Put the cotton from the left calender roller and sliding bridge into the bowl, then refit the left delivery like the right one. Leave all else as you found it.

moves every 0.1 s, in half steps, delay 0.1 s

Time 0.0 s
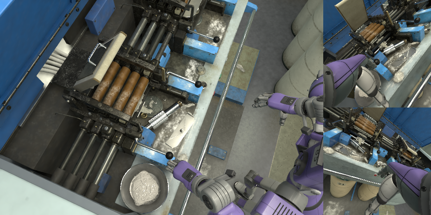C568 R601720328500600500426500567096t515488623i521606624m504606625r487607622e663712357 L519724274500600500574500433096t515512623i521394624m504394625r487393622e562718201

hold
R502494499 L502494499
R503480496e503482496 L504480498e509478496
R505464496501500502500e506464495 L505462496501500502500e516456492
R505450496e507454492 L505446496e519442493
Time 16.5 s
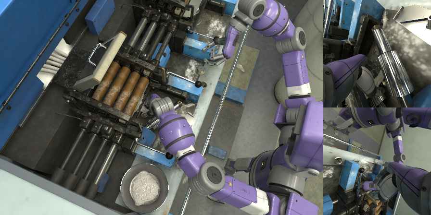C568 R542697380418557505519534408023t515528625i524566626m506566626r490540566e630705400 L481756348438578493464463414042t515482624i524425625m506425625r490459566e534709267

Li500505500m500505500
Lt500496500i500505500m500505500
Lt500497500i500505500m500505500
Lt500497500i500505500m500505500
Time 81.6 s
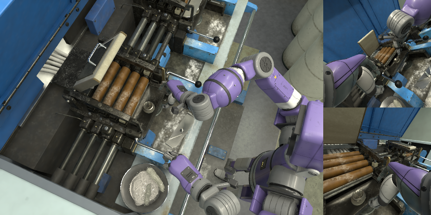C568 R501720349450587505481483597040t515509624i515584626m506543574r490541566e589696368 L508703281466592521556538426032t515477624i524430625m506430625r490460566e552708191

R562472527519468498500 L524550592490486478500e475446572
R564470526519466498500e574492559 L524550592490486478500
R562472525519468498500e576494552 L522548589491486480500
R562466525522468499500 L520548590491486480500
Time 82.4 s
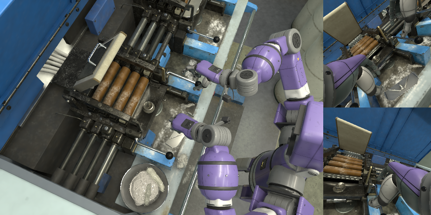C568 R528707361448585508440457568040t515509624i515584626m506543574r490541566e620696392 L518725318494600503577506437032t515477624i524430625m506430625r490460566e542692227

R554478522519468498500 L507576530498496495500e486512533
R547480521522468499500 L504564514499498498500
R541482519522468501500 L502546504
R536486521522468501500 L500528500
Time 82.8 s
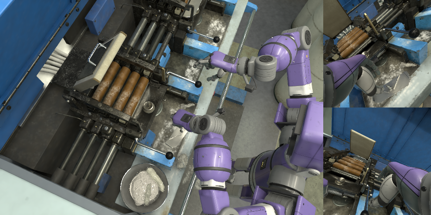C568 R540702365446584509427449545040t515509624i515584626m506543574r490541566e635702399 L521740326500600500580500440032t515477624i524430625m506430625r490460566e539694235

R531488521521468502500
R523490518521470502500
R518492516523470503500
R511496515523470503500
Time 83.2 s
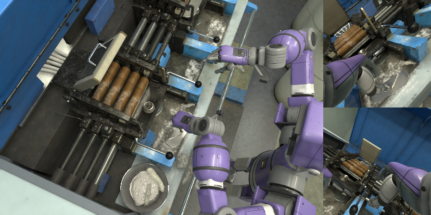C568 R546699369443582509420443518040t515509624i515584626m506543574r490541566e645710403 L521743326500600500580500440032t515477624i524430625m506430625r490460566e538695235

R507500516523470503500
R507500516523470503500
R507500515521468504500
R506500513521468504500
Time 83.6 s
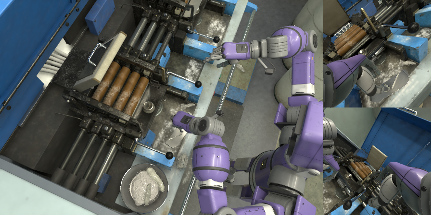C568 R548699373439579510420440490040t515509624i515584626m506543574r490541566e650716405 L520743326500600500580500440032t515477624i524430625m506430625r490460566e538695235

R507502515524470505500
R506502513524470505500
R507502515523470503500
R507500515523468503500
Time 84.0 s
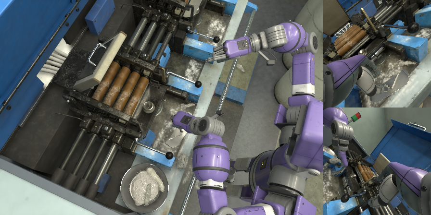C568 R549699376435575509428442462040t515509624i515584626m506543574r490541566e652720406 L521743326500600500580500440032t515477624i524430625m506430625r490460566e538695235

R504500514523470503500
R504500514522470505500
R506500513521472504500e498500501
R505500511519478503500e496496500
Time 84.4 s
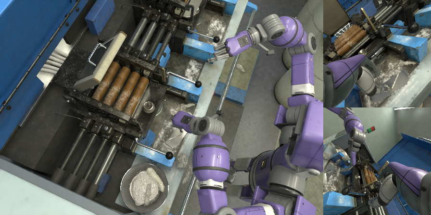C568 R551698378431572506440449438040t515509624i515584626m506543574r490541566e652722406 L521743326500600500580500440032t515477624i524430625m506430625r490460566e538695235

R503498507512484503500e496496500
R501500502507490501500
hold
hold
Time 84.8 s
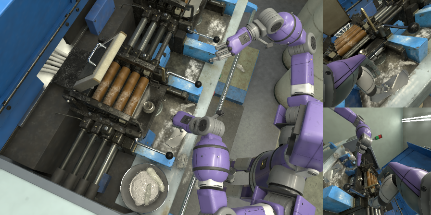C568 R551698380429570504450454427040t515509624i515584626m506543574r490541566e651721406 L521743326500600500580500440032t515477624i524430625m506430625r490460566e538695235

hold
hold
hold
L498502501
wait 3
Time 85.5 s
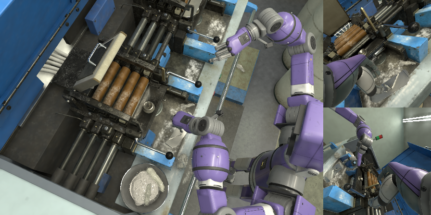C568 R551699380429571505450455426040t515509624i515584626m506543574r490541566e651721406 L520744326500600500580500440032t515477624i524430625m506430625r490460566e538695235

L499522498
L499544498
L499552498e492514501
L500548500e494510501
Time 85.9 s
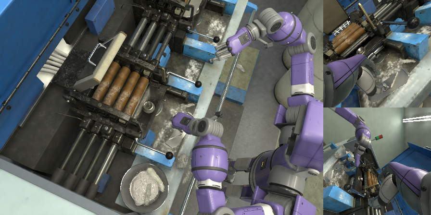C568 R551699380429571505450455426040t515509624i515584626m506543574r490541566e651721406 L520748326500600500580500440032t515477624i524430625m506430625r490460566e536697235

L500544500
L500544500
L500536500
L500534500
